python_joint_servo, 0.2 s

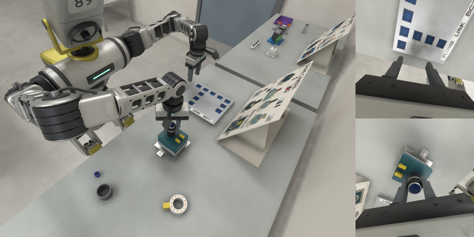R joints 116 6 -107 91 -64 77 130, 397 41 106, 0 1 -100, -78 -62 0, 33. L joints 112 92 -95 128 -81 103 -143, 293 368 107, 0 0 -100, 0 -100 0, 58. Torso joints 342. Base. Camera 637 -310 665, -34 55 -76, 82 57 5
right.servo_j([2.023, 0.099, -1.867, 1.580, -1.109, 1.338, 2.261])
right.gripper.move(0.033)
left.servo_j([1.948, 1.612, -1.665, 2.236, -1.406, 1.800, -2.499])
left.gripper.move(0.058)
torso.move(0.342)
base.move(0.000, 0.000, 0.000)

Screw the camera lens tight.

right.servo_j([2.029, 0.097, -1.874, 1.580, -1.102, 1.332, 2.319])
right.gripper.move(0.029)
